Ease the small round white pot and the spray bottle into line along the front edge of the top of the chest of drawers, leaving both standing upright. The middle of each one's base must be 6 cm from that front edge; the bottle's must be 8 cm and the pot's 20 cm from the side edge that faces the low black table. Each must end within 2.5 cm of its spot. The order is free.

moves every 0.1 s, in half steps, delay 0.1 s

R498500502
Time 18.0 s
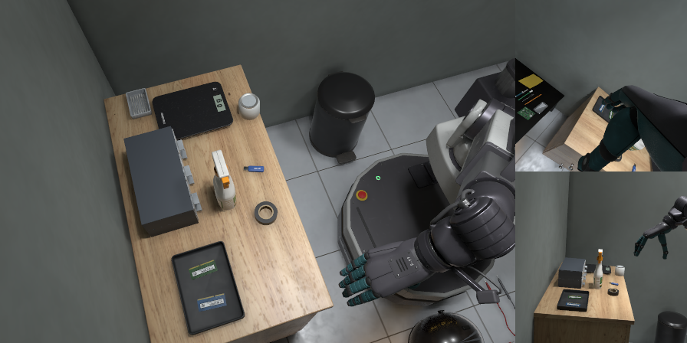C564 R553695280500600501405500469093t515490622i521603619m504605623r487605619l472601598e591659309

R492504513500502500500t500504500i500497501m500496500r500496500l500498501
R486508528500504500500t500506501m500498500
R476516554500508500500t501520502i500491503m500494501l500498501
R465522578500514500500t500501500i500499500m500498500
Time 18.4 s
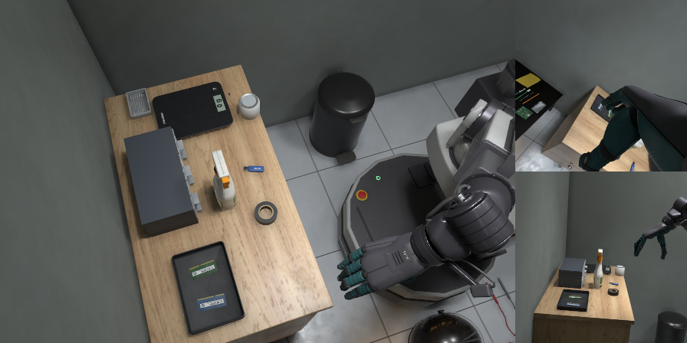C564 R551697286499600500404500472086t515499623i521599621m504602623r488601620l472599599e589661313

R459528591500518500500t500509500i500496501m500496500
R458530595500520500500t500491498i500503499m500501499
R458530597500522500500t500493499
R456528598502524500500m500502500
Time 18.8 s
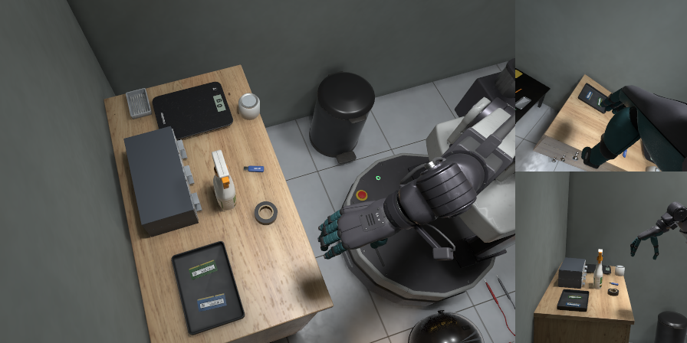C564 R542703306500600500401500486088t515497622i521599620m504600623r487601620l472599600e585667328

R456528598502526500500
R456528598502528500500
R457528600500530500500
R456528598500530502500
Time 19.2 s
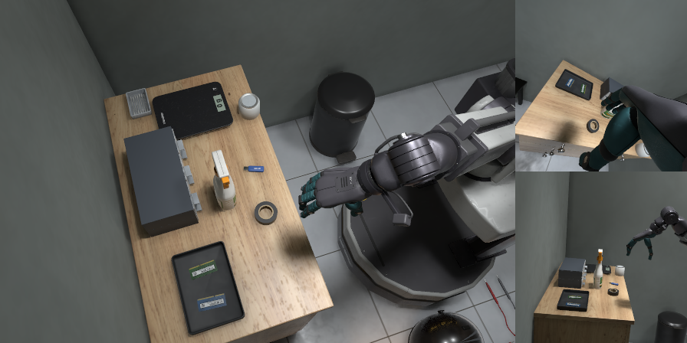C564 R534709327501600499400501507091t515494622i521600620m504601623r487601620l472599600e579673341

R458530597502530502500
R458530597502532500500
R456528598502532500500
R456528598502532500500
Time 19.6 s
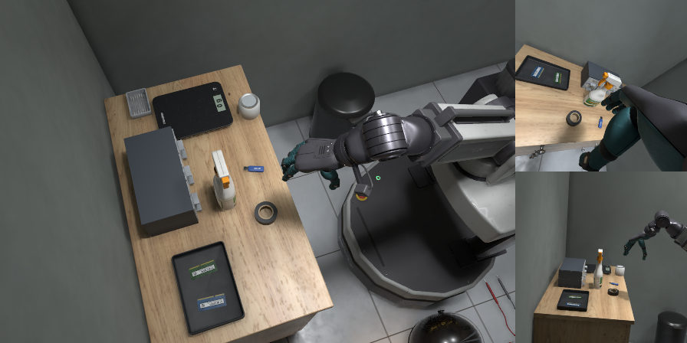C564 R526715345501600499404501526091t515494622i521600620m504601623r487601620l472599600e574677350

R456530598502532502500
R456530598502532502500
R456528598502530500500
R458528595502530500500
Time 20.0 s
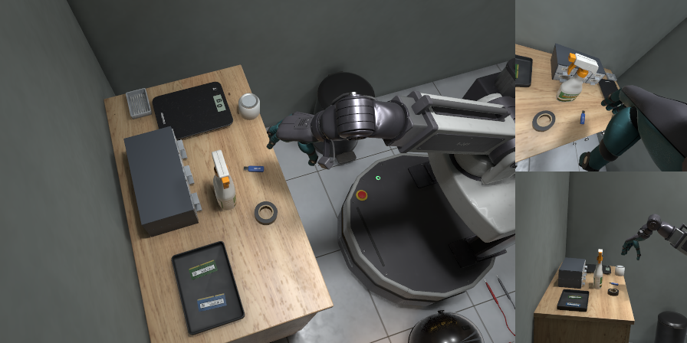C564 R516722369501600500413501550091t515494622i521600620m504601623r487601619l472599600e563683364

R456530598502530502500
R456528598502528502500
R456530598500526500500
R456532596500524502500
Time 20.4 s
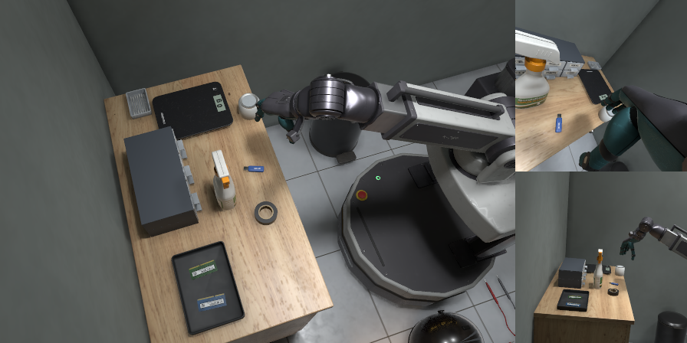C564 R508728390501600499425501567091t515494622i521600620m504601623r487601619l472599600e553687377

R458536594502522502500
R459540591502520500500
R459546591502516500500
R459552589502512502500
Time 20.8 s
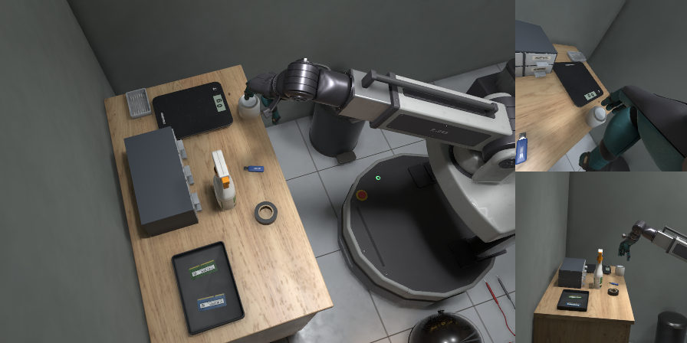C564 R500736407501600499435501576091t515494622i521600620m504601623r487601619l472599600e546692387

R464554580502508502500
R468552570
R475544550
R483532533
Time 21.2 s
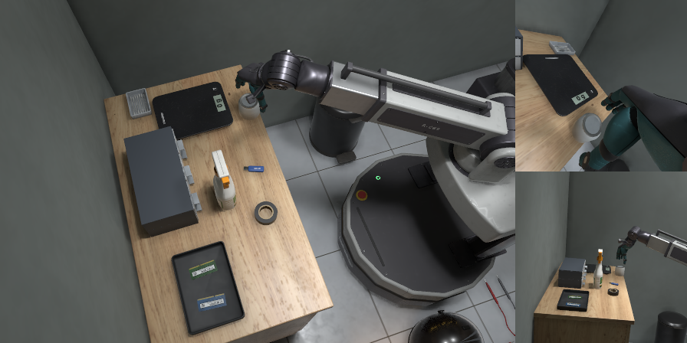C564 R493747424501600499439501579091t515494622i521600620m504601623r487601619l472599600e538701400

R489518518
R495508507
hold
hold
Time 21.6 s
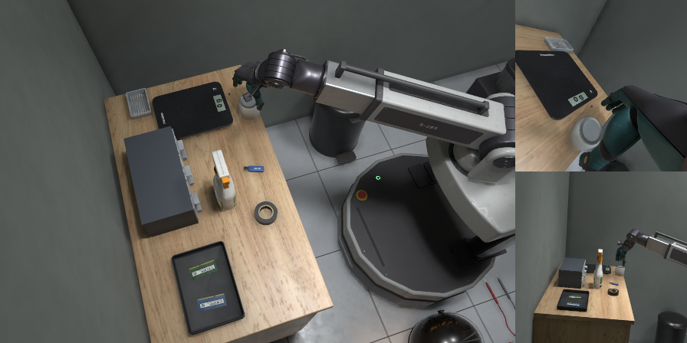C564 R492750427500600500438500579091t515494622i521600620m504601623r487601619l472599600e536705404

hold
hold
R498500498
hold
R498500498
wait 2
R498502500
R498512500
R498524498
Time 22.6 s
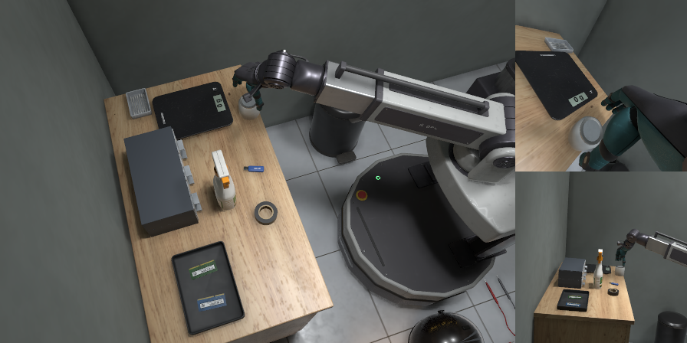C564 R492750427500600500438500579091t515494622i521600620m504601623r487601619l472599600e536705404

R498540498
R498552500
R498550500
R498540500
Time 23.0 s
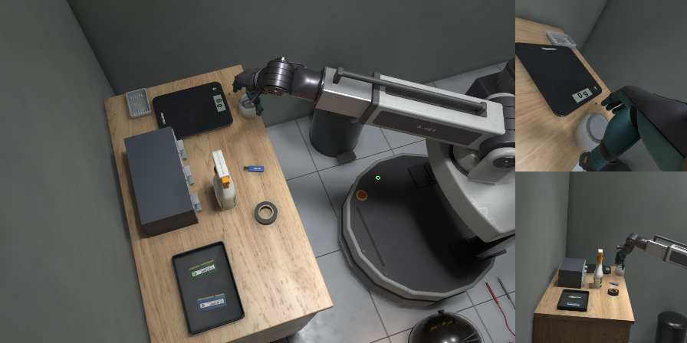C564 R491759427500600500438500579091t515494622i521600620m504601623r487601619l472599600e536713404

R498526500
R500516500
R500508498
hold
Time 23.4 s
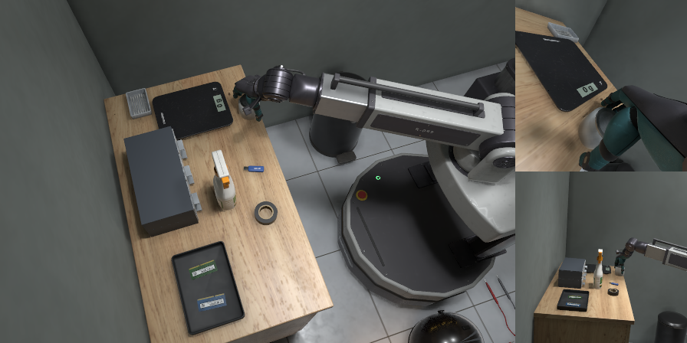C564 R491764427500600500438500579091t515494622i521600620m504601623r487601619l472599600e536717404

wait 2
Rt500502500m500497500r500497500
Rt500506500i500497501m500493500r500493500l500498501
Rt500509500i500494502m500490500r500491500l500495502
Rt500510500i500492502m500490500r500490500l500495503
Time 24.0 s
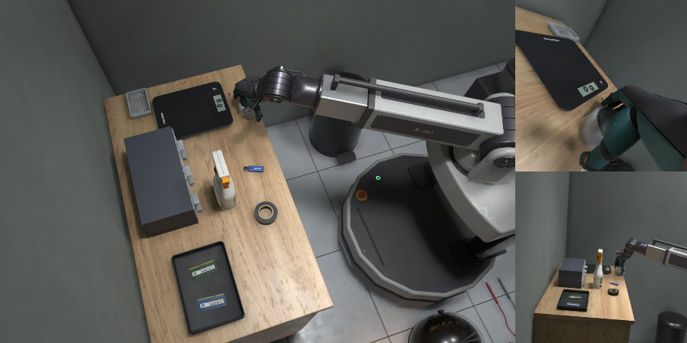C564 R491765427500600500438500579084t515498622i521598621m504596623r488596620l472598600e536717404

Rt500511500i500491502m500490500r500490500
Rt500509500i500491501m500489500r500489500l501497502
Rt500508500i500490501m500494500r500491500l501495502
Rt500502500i500494500m500501500r500496500l501492503
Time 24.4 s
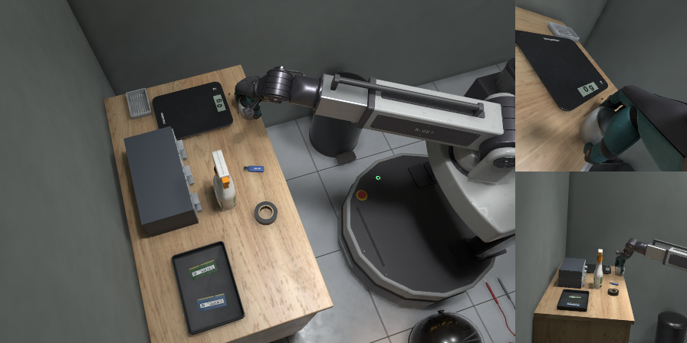C564 R491765427500600500438500579061t515510622i521587623m504585623r488583620l472592603e536717404

Rt500494500i500495500r500497500l500491503
Rt500502499i500499500m500497499r500499500l500492502
Rt500515498i499493500m500493499
Rt501528496i499487500m500490499
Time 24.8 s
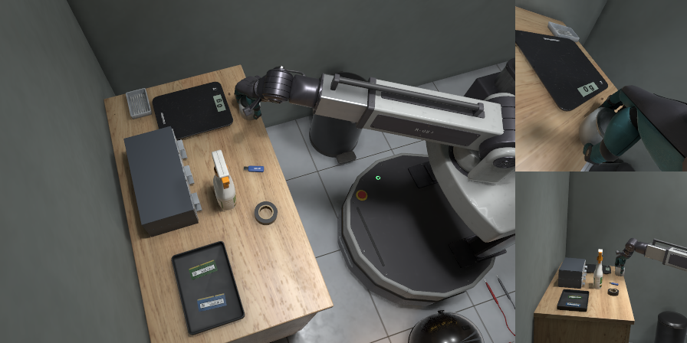C564 R491765427500600500438500579060t515509622i521582623m504584623r488579620l472582606e536717404

Rt501527495i499485499m500490499
Rt502529493i500481498m501486498r500499500l500499500
Rt502529493r500496500l500496501
hold
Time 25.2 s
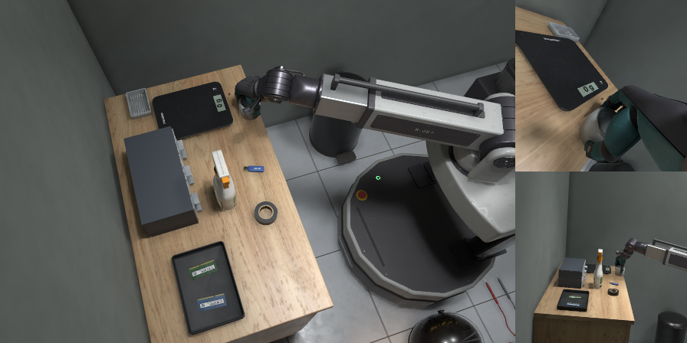C564 R491765427500600500438500579055t516512622i522581623m504583623r488578620l472579607e536717404

Rt501530493m500486498r500496499
R498498500
R498492500
R499484496
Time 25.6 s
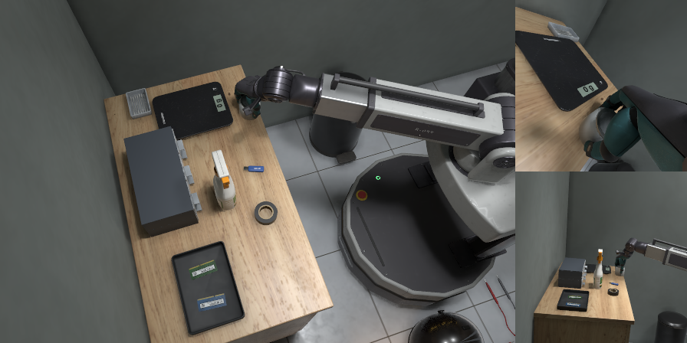C564 R491764427500600500438500579055t516511623i522580623m504583623r487577619l472577607e536716404

R501474492
R502472488
R502478486
R502488490
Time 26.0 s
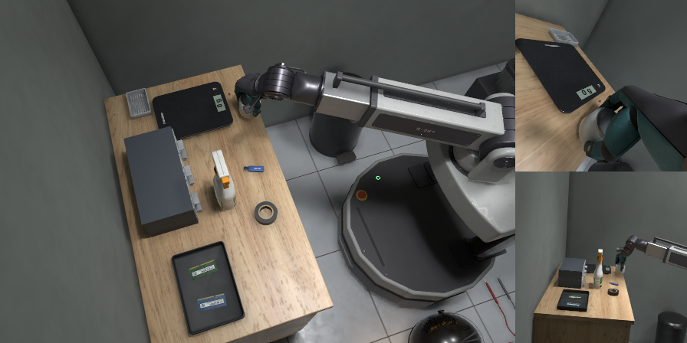C564 R492759425500600500438500579055t516511623i522580623m504583623r487577619l472577607e536712402

hold
hold
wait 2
R503496481500498500500
R508494458500492500500
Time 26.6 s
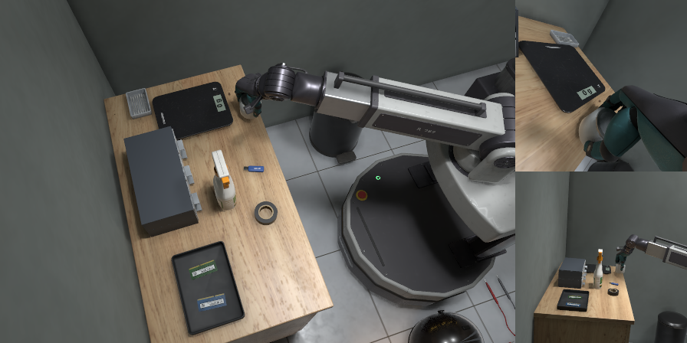C564 R492758424500600500438500579055t516511623i522580623m504583623r487577619l472577607e537711401

R516492431500484500500
R521490410500478500500
R523490397500472500500
R522492395498468498500t500531492
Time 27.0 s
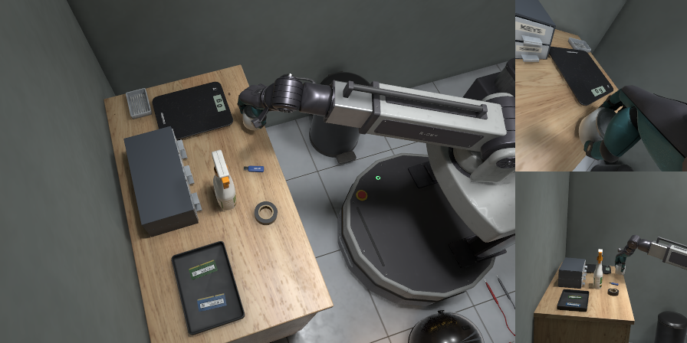C564 R496756408500600501429499570055t516511623i522580623m504583623r487577619l472577607e544710388

R523496397498464498500
R523498399500462500500
R523498401500462500500
R521500402498462498500
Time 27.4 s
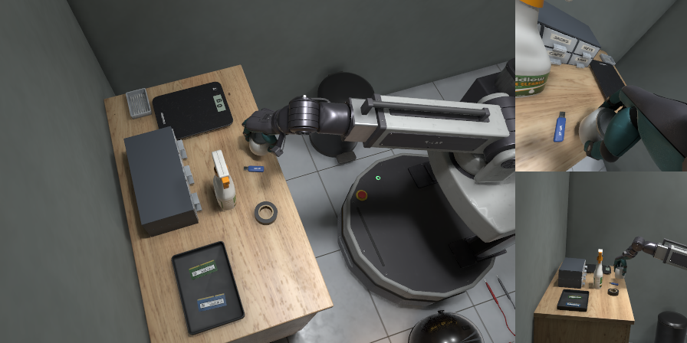C564 R501756386500600501413499549055t516511623i522580623m504583623r487577619l472577607e553710376

R522500404498462498500
R521500402498462500500t500529492i498483498
R523500397498464500500
R525500397498464498500
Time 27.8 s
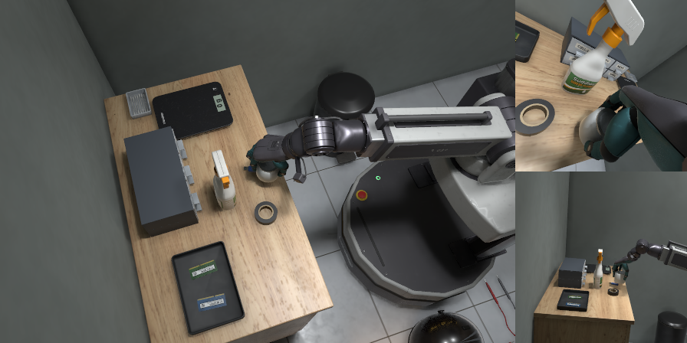C564 R506756368500600501404500527055t516511623i521580623m503583623r487577619l472577607e558710368

R522498395498466498500
R522498395498470500500
R521498400498476500500
R520502408498484498500
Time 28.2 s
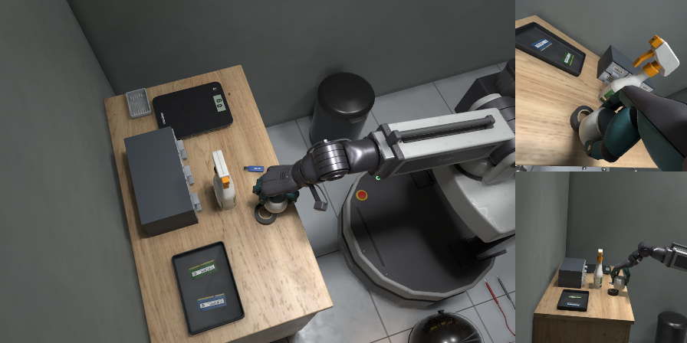C564 R512756342500600501400500500055t516512623i521581623m503583623r487577619l472577607e563710353

R516510423498492498500
R513518439
R507528465t499529492m502486497r501497500
R502534484
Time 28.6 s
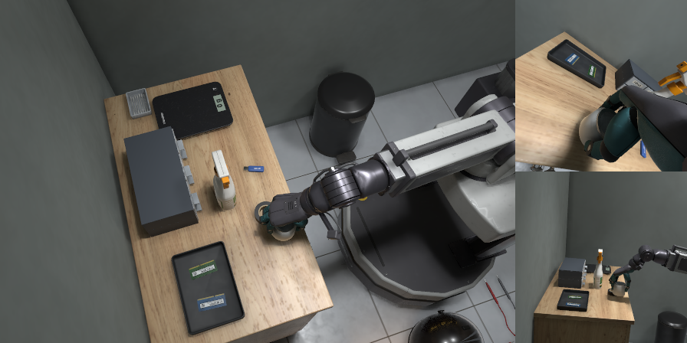C564 R516759327500600500400500495055t516512623i521581623m503583623r487577619l472577607e565713343

R499530496
R498520500
R498508502
hold
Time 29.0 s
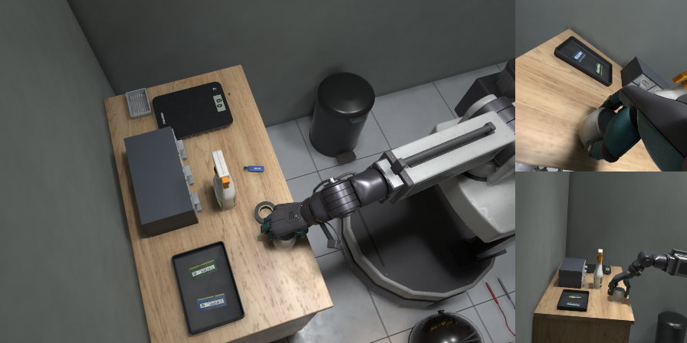C564 R516764326500600500400500495055t515512623i521581623m504583623r487578619l472577607e565717343

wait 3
R498500502
hold
R498500502
hold
hold
R498504502t499522496i500487499m501489498r501497500
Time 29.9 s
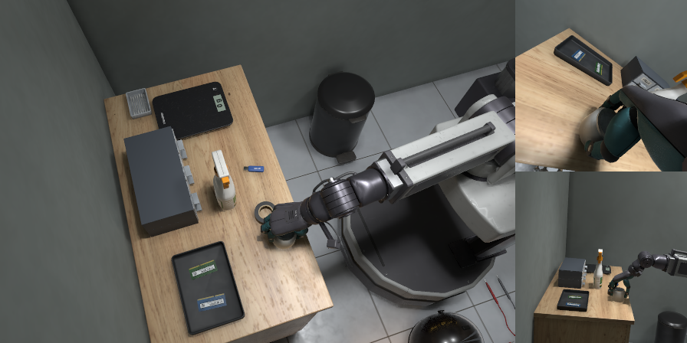C564 R516764326500600500400500495055t515512623i521581623m504583623r487578619l472577607e565717343

Rt500508499i500496500m500496500r500499500
Rt500499500i499500500m500501500r500501500
Ri499501500l500501500
Rt499499500m500501500r500501500l500502500
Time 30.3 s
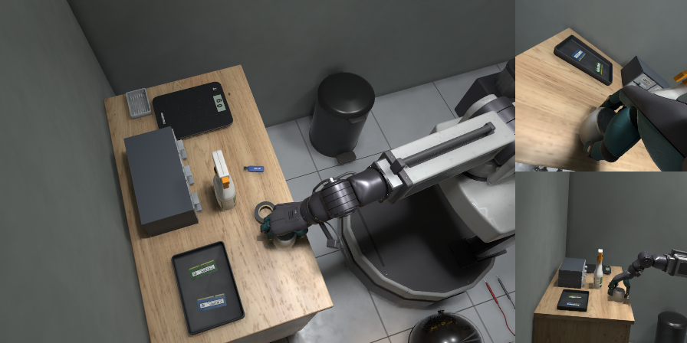C564 R516765326500600500400500495059t516510623i521583623m504585623r487579620l472577607e565717343

Ri500501500r500501500
Rt500497500i500503500m500503500r500503500l500503499
Rt500493499i500506500m500506500r500509500l500508498
Rt500492499i500509499m500509500r500512500l500511497
Rt500492499i500509498m500510499r500512500l500513496
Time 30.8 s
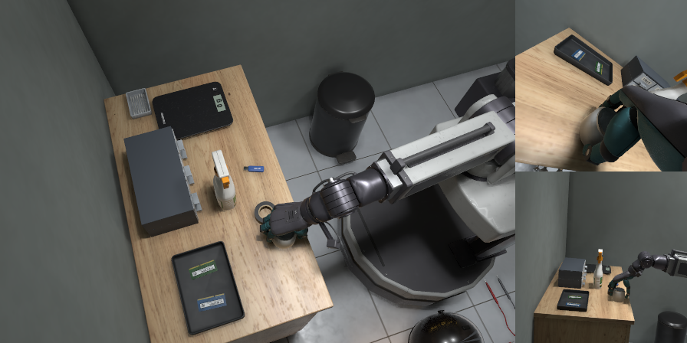C564 R516765326500600500400500495069t515504623i521588623m504590623r487585620l472584606e565717343

Rt500494499i500508498m500508499r500510500
Rt500497500m500504500l500507497
R498492500m500501500
R498476500m500499500
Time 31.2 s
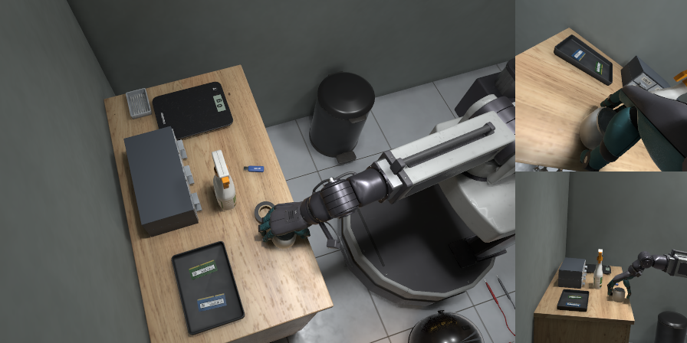C564 R516765326500600500400500495085t515497622i521597621m504599623r487597620l472595602e565717343

R500452500
R500422500
R498404500500498500500
R498396500500496500500
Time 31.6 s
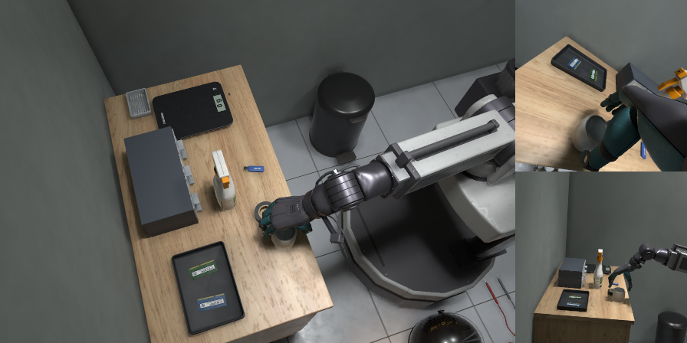C564 R516749326500600500400500495085t515497622i521597621m504598623r487598620l472597601e565705343

R496394503500494500500
R497394505500492500500
R489396508500490500500
R478400516500488500500
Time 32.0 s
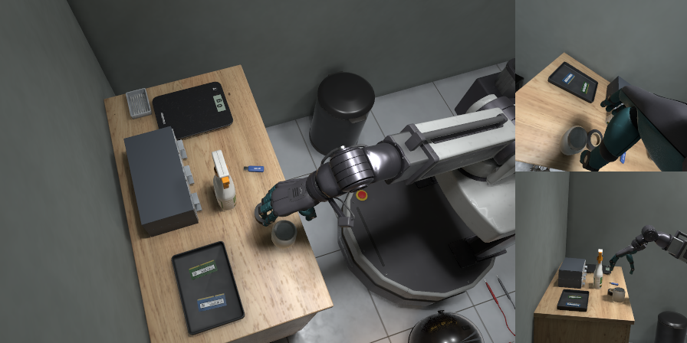C564 R515726327500600500401499489085t515497622i521597621m504598623r487598620l472597601e563686344

R462410526500486498500
R444426541500486498500
R429446553500486500500
R420468561500486500500
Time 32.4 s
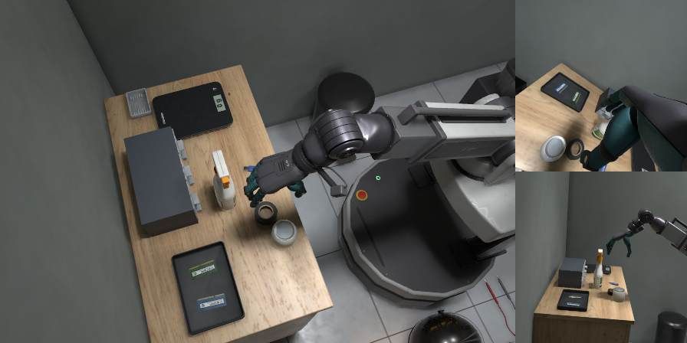C564 R504710335500600500402500479085t515497622i521597621m504598623r487598620l472597601e551671352

R417486565500488500500
R413498566500490502500
R417502563500490502500
R426504556
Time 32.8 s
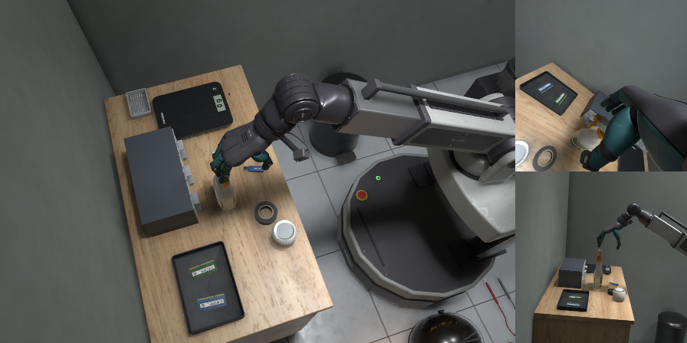C564 R487708348501600500405500470085t515497622i521597621m504598623r487598620l472597601e534669365

R442502545500496502500
R460500530
R476502518
R489502508
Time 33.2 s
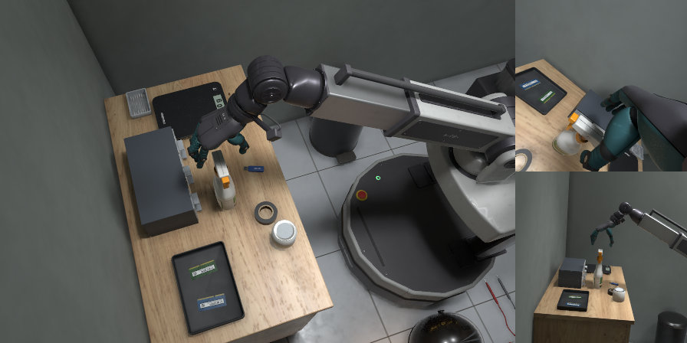C564 R477708356500600500405500468085t515497622i521597621m504598623r487598620l472597601e525669371

hold
hold
hold
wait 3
R500518498t500503500i500497501m500496500r500498500l500498501
